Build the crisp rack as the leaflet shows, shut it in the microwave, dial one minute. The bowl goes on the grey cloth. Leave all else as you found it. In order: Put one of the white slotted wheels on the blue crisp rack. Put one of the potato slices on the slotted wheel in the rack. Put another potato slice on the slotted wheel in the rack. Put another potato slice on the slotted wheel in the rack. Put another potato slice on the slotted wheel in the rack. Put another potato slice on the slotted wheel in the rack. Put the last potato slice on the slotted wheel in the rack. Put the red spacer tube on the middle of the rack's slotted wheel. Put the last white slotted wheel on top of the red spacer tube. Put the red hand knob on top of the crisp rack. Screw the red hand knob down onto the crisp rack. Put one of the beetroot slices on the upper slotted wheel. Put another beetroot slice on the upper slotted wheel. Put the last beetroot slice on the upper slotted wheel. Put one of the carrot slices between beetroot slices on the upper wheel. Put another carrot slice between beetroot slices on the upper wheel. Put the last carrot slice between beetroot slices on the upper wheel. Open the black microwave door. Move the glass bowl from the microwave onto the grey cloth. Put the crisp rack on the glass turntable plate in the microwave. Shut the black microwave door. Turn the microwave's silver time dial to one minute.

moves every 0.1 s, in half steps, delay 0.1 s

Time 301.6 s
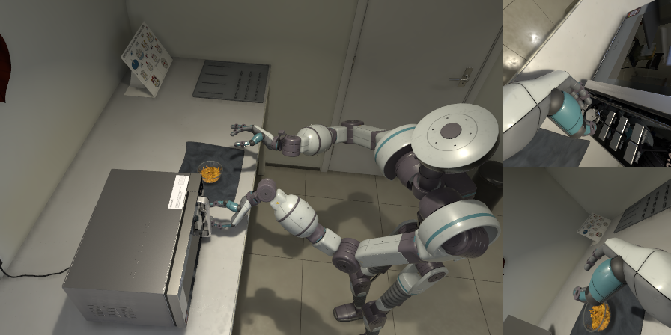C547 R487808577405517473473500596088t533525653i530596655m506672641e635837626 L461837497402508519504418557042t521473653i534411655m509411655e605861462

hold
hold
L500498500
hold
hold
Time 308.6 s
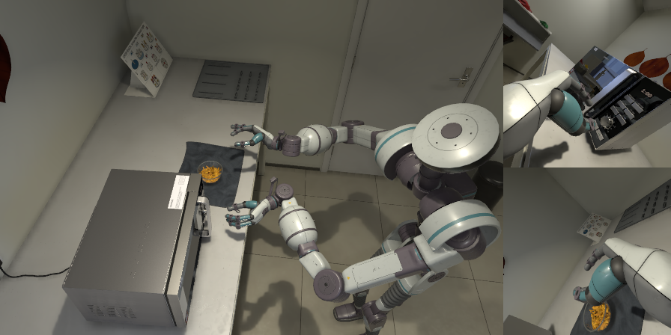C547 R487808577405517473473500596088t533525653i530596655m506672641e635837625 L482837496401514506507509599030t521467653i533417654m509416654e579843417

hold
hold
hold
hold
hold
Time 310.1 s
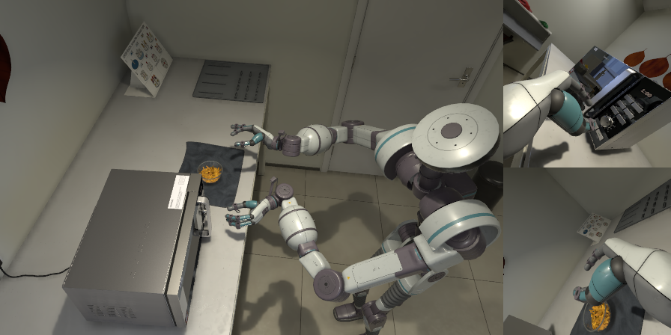C547 R487808577405517473473500596088t533525653i530596655m506672641e635837625 L482837496401514506507509599030t521467653i533417654m509416654e579844417

done
